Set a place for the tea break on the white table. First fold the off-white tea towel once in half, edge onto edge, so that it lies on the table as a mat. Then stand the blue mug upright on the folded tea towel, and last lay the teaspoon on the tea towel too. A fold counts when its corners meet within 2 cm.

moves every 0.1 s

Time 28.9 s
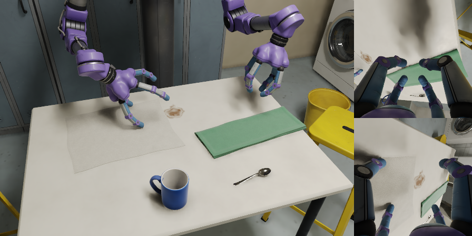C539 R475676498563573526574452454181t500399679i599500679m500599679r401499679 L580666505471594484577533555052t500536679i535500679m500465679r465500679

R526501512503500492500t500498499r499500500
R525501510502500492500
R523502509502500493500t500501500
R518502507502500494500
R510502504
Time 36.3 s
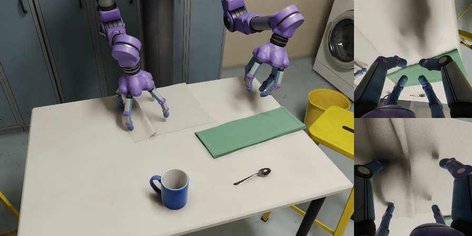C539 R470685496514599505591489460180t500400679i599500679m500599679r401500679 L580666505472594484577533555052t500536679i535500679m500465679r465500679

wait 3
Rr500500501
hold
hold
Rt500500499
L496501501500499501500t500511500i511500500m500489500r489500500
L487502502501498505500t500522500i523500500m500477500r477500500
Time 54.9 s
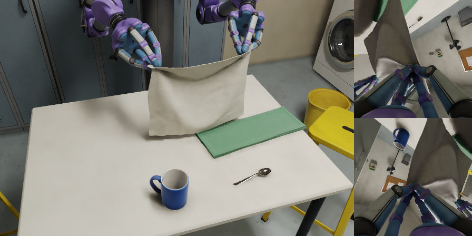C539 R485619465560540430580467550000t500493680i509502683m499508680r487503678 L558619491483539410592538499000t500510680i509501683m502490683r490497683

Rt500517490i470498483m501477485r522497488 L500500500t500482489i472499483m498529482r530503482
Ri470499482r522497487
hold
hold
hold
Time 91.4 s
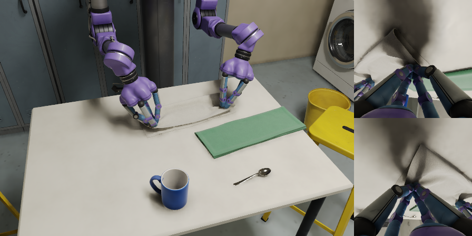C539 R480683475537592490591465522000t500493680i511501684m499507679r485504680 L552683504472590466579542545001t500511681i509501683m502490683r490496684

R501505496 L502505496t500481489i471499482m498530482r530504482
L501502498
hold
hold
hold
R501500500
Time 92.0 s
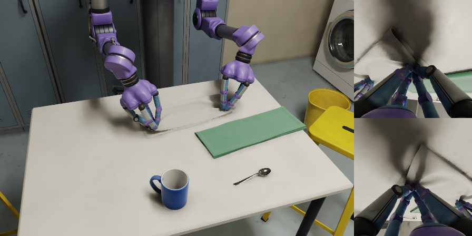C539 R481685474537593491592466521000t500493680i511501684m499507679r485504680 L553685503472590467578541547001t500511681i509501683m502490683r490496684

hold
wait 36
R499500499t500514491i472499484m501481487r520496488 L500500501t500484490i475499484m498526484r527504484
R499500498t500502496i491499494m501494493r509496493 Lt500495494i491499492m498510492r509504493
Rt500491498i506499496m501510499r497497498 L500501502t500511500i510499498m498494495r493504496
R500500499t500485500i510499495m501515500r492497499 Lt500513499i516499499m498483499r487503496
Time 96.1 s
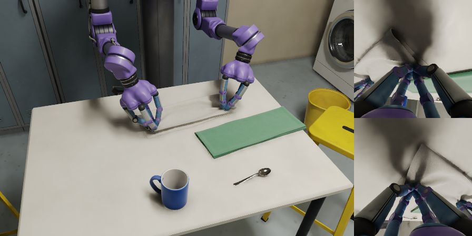C539 R480685473537593491592466521000t500492679i511501684m499508678r485502679 L553685503472590467578541547003t500512679i510501682m502489682r489497683

R499500499t500484501i512499497r492498501 L500501502t500512500i512499499m498487499r484503497
R499501498t500490501i509500499r494499501 L500500502t500505499i507499498m499492499r489501498
R499501498t500498500i505500500 Lr496500500
L500500501t500499500m500500499
Li501500500r501500501
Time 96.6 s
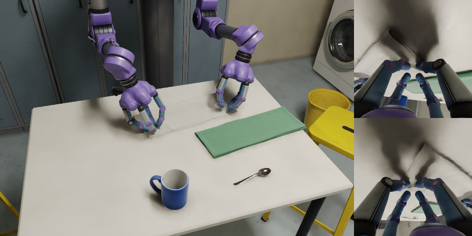C539 R480685472537593491592466521026t500477679i522500679m500523679r477500679 L553685504472590467578541547026t500523679i522500678m500477679r476500679

R500500500
Lr501500500
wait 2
R500488499 L500488500
R501477497t500494500i506500500m500506500r494500500 L501476499t500495500i496500500m500505500r505500500
R503471489500499500500t500482500i518500500m500518500r482500500 L503471490500498500500
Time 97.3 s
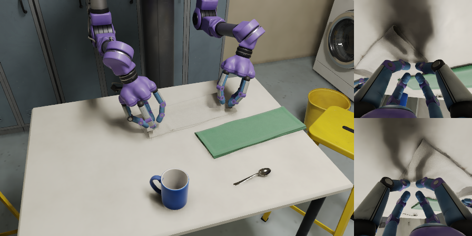C539 R480679472537593491592466521031t500474679i525500679m500525679r475500678 L553678504473590467578541547022t500521679i521500679m500479679r479500679

R505473480499498500500t500476500i529500500m500529500r471500500 L505476479501495500500t500495500i495500500m500505500r505500500
R508475469t500470500i532500500m500532500r468500500 L508486464501492501500t500495500i495500500m500506500r506500500
R510478462498498500500t500478500 L511497455501491501500t500495500i495500500m500505500r506500500
R511480457498497501500 L512503449501490501500t500495500i495500500m500506500r506500500
R511482455498497501500 L512503449501489500500t500495500i495500500m500506499r506500499
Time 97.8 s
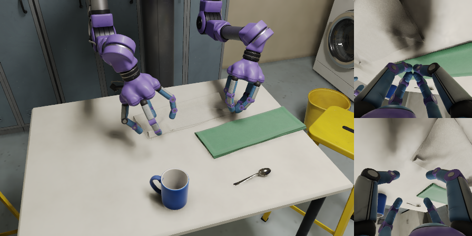C539 R484668456536593490591467525098t500440679i559500679m500559679r441500679 L557674485476591465571541558008t500514679i515500679m500486679r486500680

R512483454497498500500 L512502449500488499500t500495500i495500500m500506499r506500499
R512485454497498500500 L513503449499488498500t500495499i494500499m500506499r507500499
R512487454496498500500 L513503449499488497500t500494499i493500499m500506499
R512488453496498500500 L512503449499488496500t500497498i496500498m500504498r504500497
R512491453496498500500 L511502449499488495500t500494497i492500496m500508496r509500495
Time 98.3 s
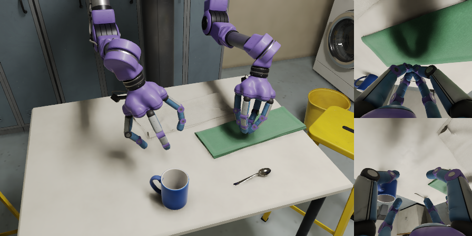C539 R491660429537592488590469532101t500439679i560500679m500560679r440500679 L564676455487592462557538573003t500511680i512500680m500488681r488500681

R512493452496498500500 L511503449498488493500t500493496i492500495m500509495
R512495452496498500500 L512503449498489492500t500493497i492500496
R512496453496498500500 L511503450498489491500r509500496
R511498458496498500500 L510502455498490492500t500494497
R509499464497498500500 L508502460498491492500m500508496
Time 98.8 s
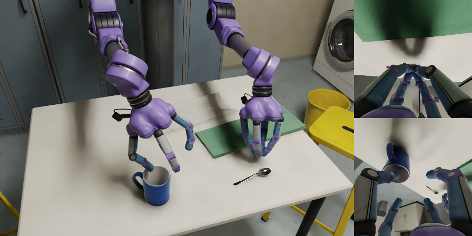C539 R497658405537592486588470537101t500439679i560500679m500560679r440500679 L570678430506592460547533582001t500510680i512500680m500489680r489500681

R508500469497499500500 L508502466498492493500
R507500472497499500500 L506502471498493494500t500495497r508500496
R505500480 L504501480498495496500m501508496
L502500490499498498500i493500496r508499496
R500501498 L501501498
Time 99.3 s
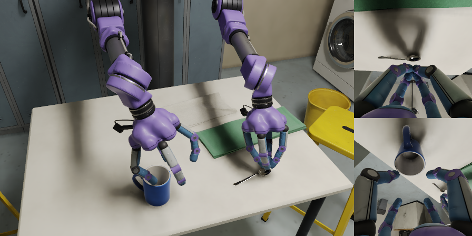C539 R499657395537591485587471539101t500439679i560500679m500560679r440500679 L573678419516590460542531585002t500510680i512500680m500489681r489499681

Lr507499496
hold
R499500500499500500500t500499500i502500500m500502500r498500500 Lm501507496
R491497502498500498500 Lt500496497r507499496
R480495504498500496500
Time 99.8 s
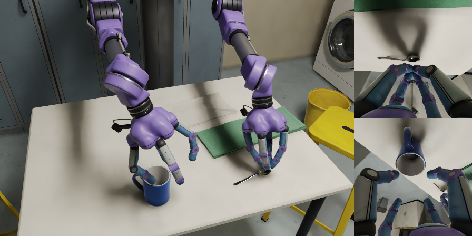C539 R497656395539591483587470540103t500439679i561500679m500561679r438500678 L573678419516590459542531585002t500510680i512500680m501489680r489499680

R472497506498500494500 Lm501507496
R472501506498500494500
R479512505499500495500 L500500500i494500496
R488522503499500497500 Lr506499496
R496527501
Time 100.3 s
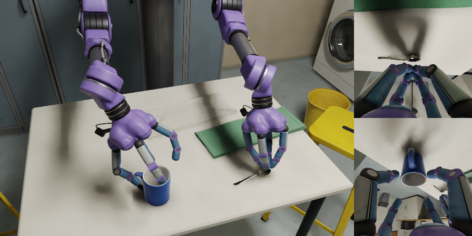C539 R487662398546587480584465541103t500439679i562500679m500562679r438500678 L573678419516590459542531585002t500510679i512500679m501489680r489499680

R498528500
R499526500 Li494501497m502506496
R500524500
R500521500
R500519500 Lm501506497
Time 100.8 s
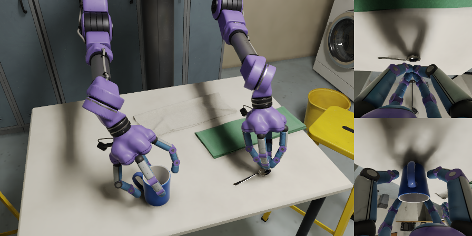C539 R487674398546587480584465541103t500439679i562500679m500562679r438500678 L573678419516590459542531585002t500510679i512500679m501489679r489499680

R500512501 Lt500496498
Lr506499497
R500500500
Rt500505500i495500500m500495500r504500500
Rt500512500i488500500m500488500r512500500
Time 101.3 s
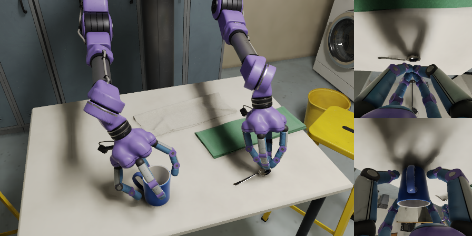C539 R487676398546587480584465541102t500439679i561500679m500561679r439500678 L573678419516590459542531585002t500510679i512500680m501489680r489499680

Rt500512500i488500500m500488500 Lt500497498
Rt500511500i488500500m500488500r511500500 Lr505499497
Ri495500500m501500500r504500500
Rt500501499i498500499m500499499r501500500 Lm500506497
Rt500511496i483500495m500483495r515500496 Lt500497498
Rt500522491i467500487m500465487r531500488
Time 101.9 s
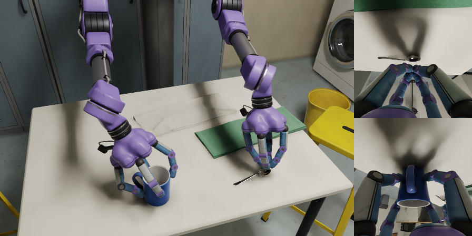C539 R487676398546587480584465541079t500452679i550500679m500551679r450500679 L573678419516590459542531585002t500511679i512500679m501489680r488499680

Rt500531486i455500478m501454478r543500479 Li495501497
Rt500531486r542501479
Rm500457479r541502480 Lm501505497
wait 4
Lt500499500i498501500m501502500r501499500
hold
Li497501499m501502499
Lt500501498i499501498m501501498r501499498
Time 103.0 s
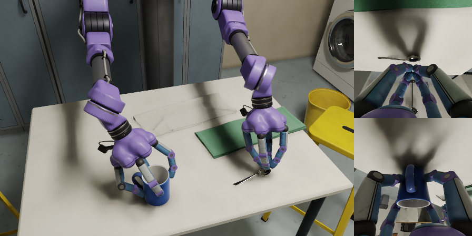C539 R487676398545587480584465541075t500454678i549500678m500548678r453499677 L573678419516590459542531585004t500512680i513501680m501488680r487499680

Lt500499497i495501496m501505496r504499496
hold
hold
Li496500498
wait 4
R500491500i456499478m498458480r540502481
